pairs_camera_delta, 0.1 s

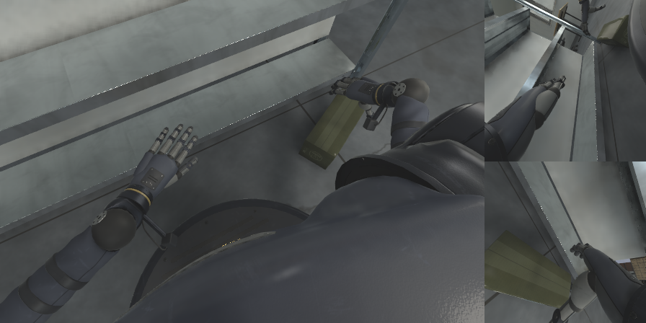R 354 -179 781, 23 19 96, -69 -66 29, 96, tips 13 -32 111, 21 125 111, 4 125 113, -12 126 109, -29 119 91. L -188 8 620, -16 -21 96, -61 79 7, 30, tips 55 -104 74, 26 -144 97, 4 -154 102, -17 -145 97, -39 -120 89. Head -28 66. Camera 842, 0 -41 -91

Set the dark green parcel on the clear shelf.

R: position x=+0 y=+0 z=+5 rotation rx=-1.0 ry=-1.3 rz=-0.5 thumb thumb_x=+2 thumb_y=-1 thumb_z=-1 index index_x=+0 index_y=+0 index_z=+0 middle middle_x=+0 middle_y=+1 middle_z=-1 ring ring_x=+0 ring_y=+1 ring_z=-1 little little_x=+0 little_y=+3 little_z=-3 | L: position x=-5 y=+11 z=+6 rotation rx=-3.0 ry=+5.2 rz=-6.7 grip=+1 thumb thumb_x=+0 thumb_y=+0 thumb_z=+0 index index_x=+0 index_y=+0 index_z=+0 middle middle_x=+0 middle_y=+0 middle_z=+0 ring ring_x=+0 ring_y=+0 ring_z=+0 little little_x=-1 little_y=-2 little_z=-3
